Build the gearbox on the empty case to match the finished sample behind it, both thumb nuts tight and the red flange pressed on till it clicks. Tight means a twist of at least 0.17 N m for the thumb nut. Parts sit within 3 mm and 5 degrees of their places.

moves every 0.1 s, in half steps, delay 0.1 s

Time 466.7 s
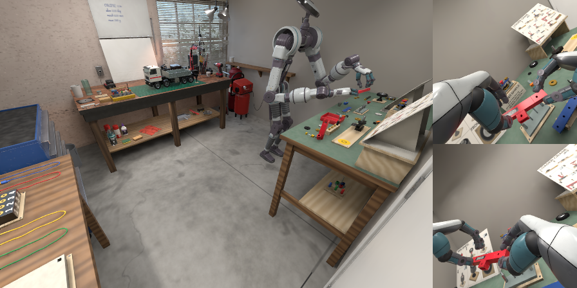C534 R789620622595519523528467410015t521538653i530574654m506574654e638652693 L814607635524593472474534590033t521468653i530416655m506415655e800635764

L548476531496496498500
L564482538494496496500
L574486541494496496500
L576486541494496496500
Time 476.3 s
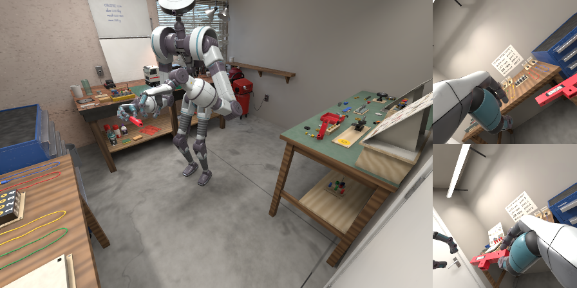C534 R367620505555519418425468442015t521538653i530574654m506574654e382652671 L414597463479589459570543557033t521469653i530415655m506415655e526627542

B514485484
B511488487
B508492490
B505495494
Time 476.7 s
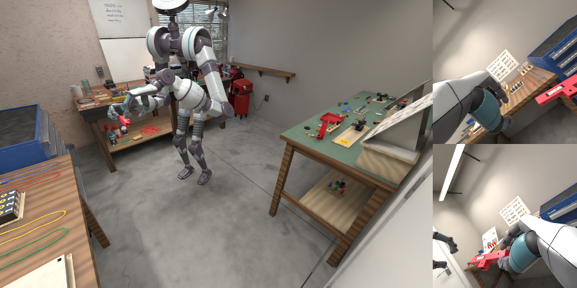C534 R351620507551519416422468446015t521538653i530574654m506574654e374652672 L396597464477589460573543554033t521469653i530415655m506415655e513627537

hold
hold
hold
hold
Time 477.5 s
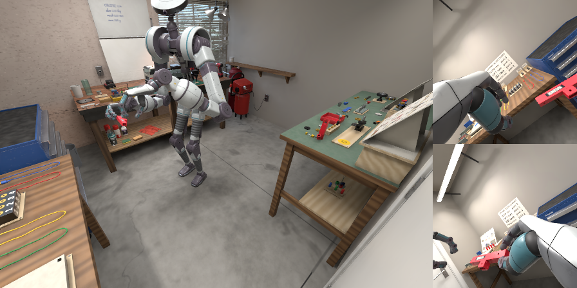C534 R349620508550519415422468447015t521538653i530574654m506574654e373652672 L393597464477589460573543553033t521469653i530415655m506415655e510627536

hold
B493498500
B479495500
B463492500
B453490499
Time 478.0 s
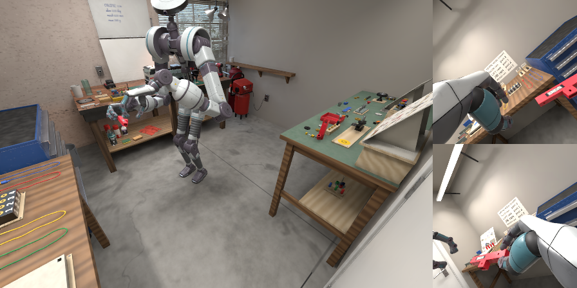C534 R350621511550519416422469446015t521538653i530574654m506574654e374652675 L394598467477589461573543553033t521469653i530415655m506415655e511627539

B453490499
B462492499
B480496500
hold
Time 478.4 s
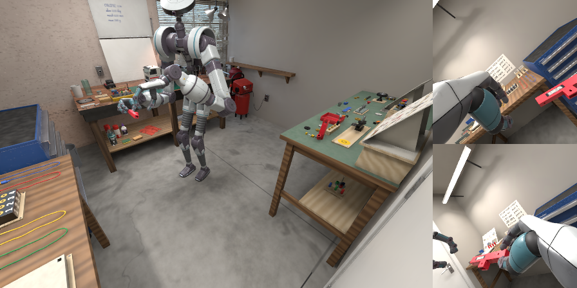C534 R359619531549518415422467447015t521538653i530574654m506574654e383652694 L403595488476588459573544552033t521469653i530415655m506415655e519627557

hold
hold
hold
hold
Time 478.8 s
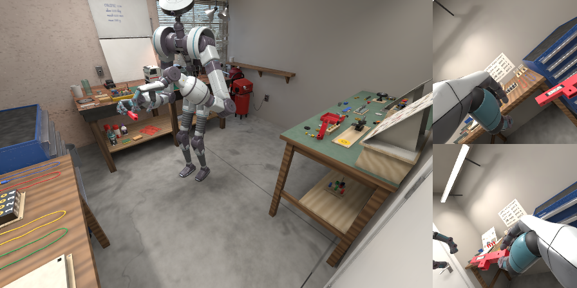C534 R357620528550519415422468447015t521538653i530574654m506574654e382652693 L401597484477589460573543553033t521469653i530415655m506415655e519627556

hold
hold
hold
hold
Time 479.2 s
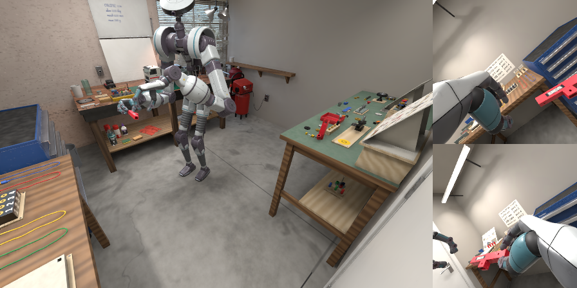C534 R358620529550519415422468447015t521538653i530574654m506574654e382652694 L402597485476589460573543553033t521469653i530415655m506415655e519627556

hold
hold
R492506500500502500500
R474520496500506502500
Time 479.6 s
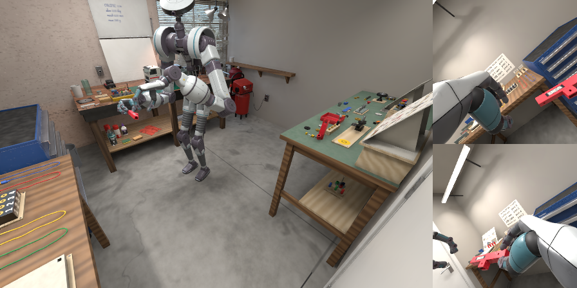C534 R358620529550519415422468447015t521538653i530574654m506574654e382652693 L402597485476589460573543553033t521469653i530415655m506415655e519627556

R452536495500510504500
R430554498500516506500
R408572500500522506500
R387588507502526508500
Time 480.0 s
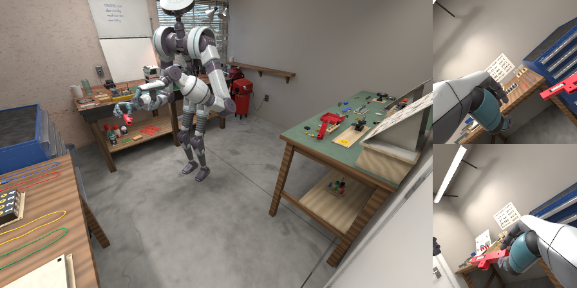C534 R346629528541521411418465454015t521538653i530574654m506574654e379651694 L402597485476589460573543553033t521469653i530415655m506415655e519627556

R369602516503532510500
R354614529503536510500
R343622544505540510500
R336626562505542512500
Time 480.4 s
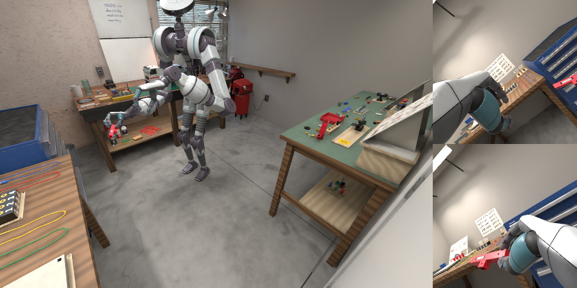C534 R318650532520524405413461472015t521538653i530574654m506574654e373650695 L402597485476589460573543553033t521469653i530415655m506415655e519627556

R335630580507546512500e494500494
R338628598509548513500e495500492
R345624613511548511500e501500490
R354618625511546511500
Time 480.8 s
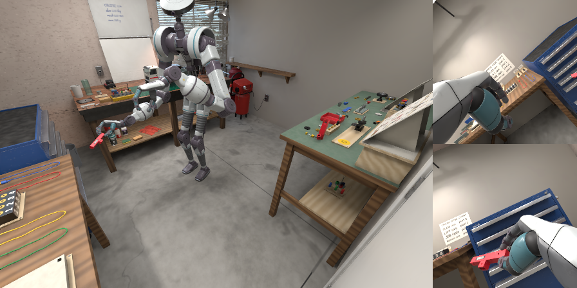C534 R279679552484531406412453500015t521538653i530574654m506574654e368649695 L402597485476589460573543553033t521469653i530415655m506415655e519627556

R370610634509544509500
R387598637510544507500e499502490
R404586632510540505500
R420574625512536505500
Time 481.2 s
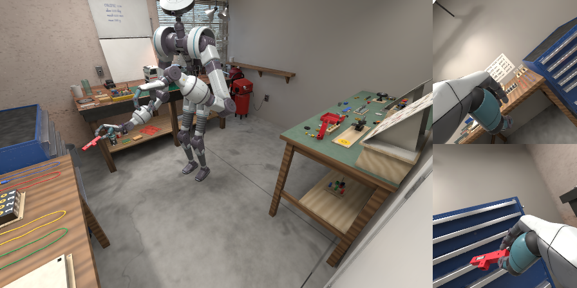C534 R256698577459534415417448519015t521538653i530574654m506574654e366648695 L402597485476589460573543553033t521469653i530415655m506415655e519627556

R437560610510530505500
R456546591508526502500e500500496
R472532566504518500500e498500498
R484518539502512500500e500502498
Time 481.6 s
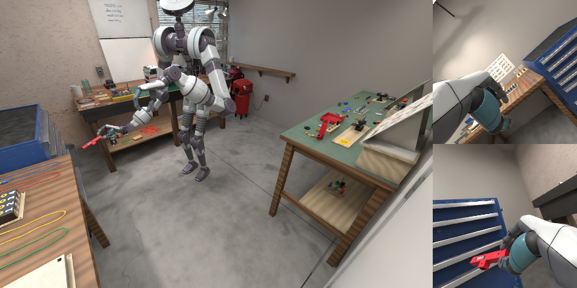C534 R244710598443538427423445531015t521538653i530574654m506574654e365648694 L402597485476589460573543553033t521469653i530415655m506415655e519627556

hold
hold
hold
hold
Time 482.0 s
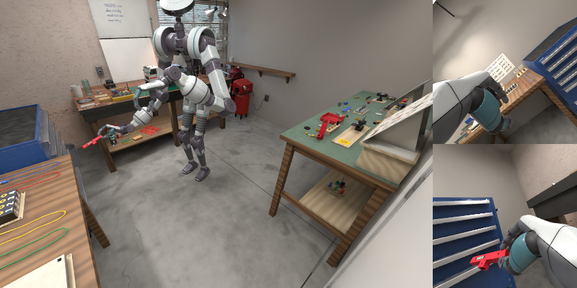C534 R242711601441538429424445533015t521538653i530574654m506574654e365648694 L402597485476589460573543553033t521469653i530415655m506415655e519627556

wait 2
L500502500
L496512504504502500500
L490528507508506498500
L483546513512510499500
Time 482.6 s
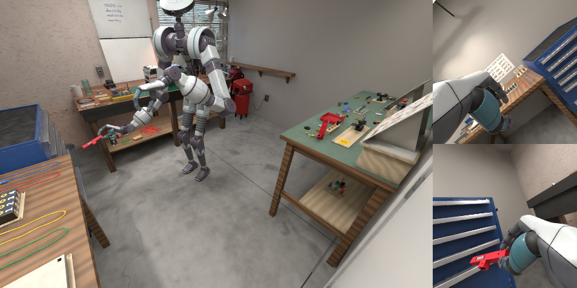C534 R242711601441538429424445533015t521538653i530574654m506574654e365648694 L402598485476589461573543553033t521469653i530415655m506415655e519627557

R500500500500500502500 L475564520518512499500e497512516
L470580530524516501500e493516522
L466592538530520502500e493518524
L463604548536522502500
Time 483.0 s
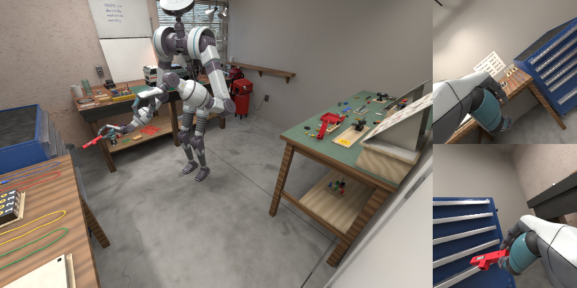C534 R242712601441538429424444533015t521538653i530574654m506574654e365648694 L397610490474593474578536551033t521469653i530415655m506415655e518629559

L462612558540522504500
L462620570544522507500
L463622578547522511500
Rt504534487 L465622586551520513500
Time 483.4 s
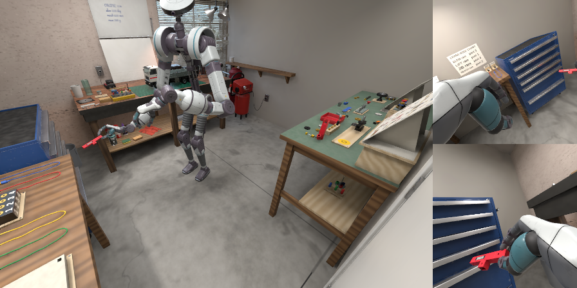C534 R242712601441538429424444533015t521538653i530574654m506574654e365648694 L389633502470595504585525546033t521469653i530415655m506415655e517633565

L468616590553518515500e493524544
L470612594555514517500e495522544
L474606593555510519500e495520546
L480602593555504519500e495522550
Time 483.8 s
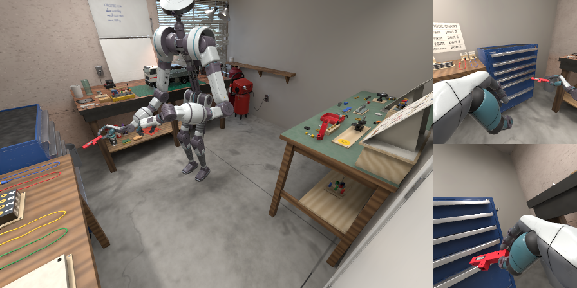C534 R242711601441538429424444533015t521538653i530574654m506574654e365648694 L382656522464583541589517543033t521469653i530415655m506415655e516638573

L485594587555500519500e495520550
L489590583555496517500e495520550
L491584574553492517500e495518546
L496582568549488513500e497518548
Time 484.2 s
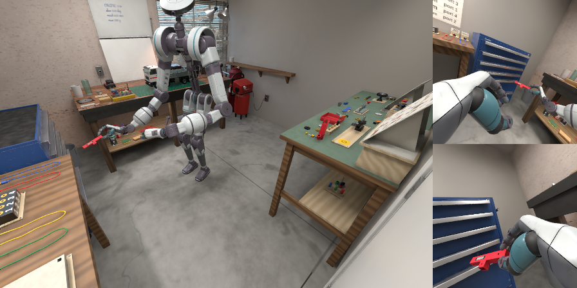C534 R242711601441538429424444533015t521538653i530574654m506574654e365648694 L377676543454552572587511548033t521469653i530415655m506415655e514643585

L500578558545484511500e497516546
L503574552542482509500e497512544
L505572546538482508500e498510540
L508568541534482504500e498508536
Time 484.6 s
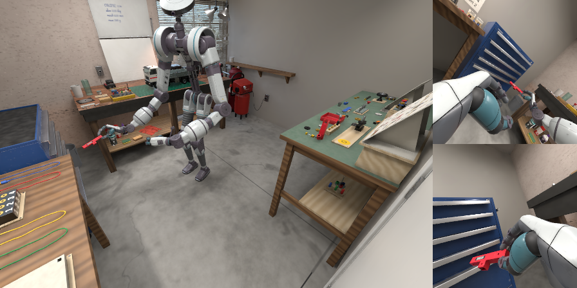C534 R242711601441538429424444533015t521538653i530574654m506574654e365648694 L377689554444526578582502558033t521469653i530415655m506415655e514645592

L510562535530482502500e498508534
L510552529526484502500e498506528
L511548525520488499500e499506524
L507536518516490499500e499504518
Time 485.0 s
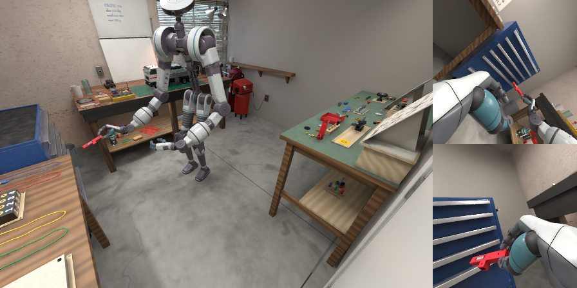C534 R242711601441538429424444533015t521538653i530574654m506574654e365648694 L378701561434507575574490566033t521469653i530415655m506415655e513647599

L505524512510492499500e499502512
L505514508506496500500e502500506
L502506502502498500500
hold
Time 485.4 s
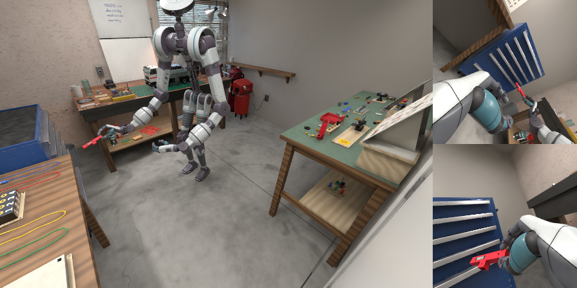C534 R242711601441538429424444533015t521538653i530574654m506574654e365648694 L379706564430501571570485569033t521469653i530415655m506415655e513647602

hold
hold
hold
R502506502500500500500 L502506502
R504514504e508512502 L504514506e497512514
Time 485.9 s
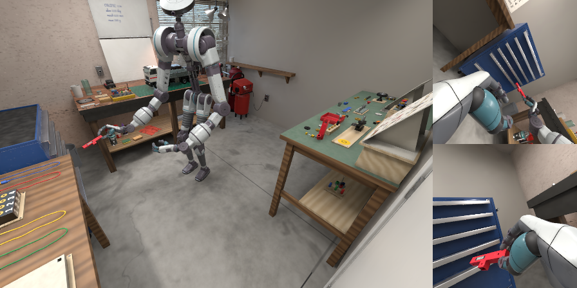C534 R242712601441538429424444533015t521538653i530574654m506574654e365648694 L379707564430501571570484570033t521469653i530415655m506415655e513647602

R506524506500500498500e512524503 L504522506502500498500e495524522
R506532506e514534503 L504530506e495532522
R502528502500500500500e508536500 L500528500e493536516
R502538500e508544498 L502538502e495542516
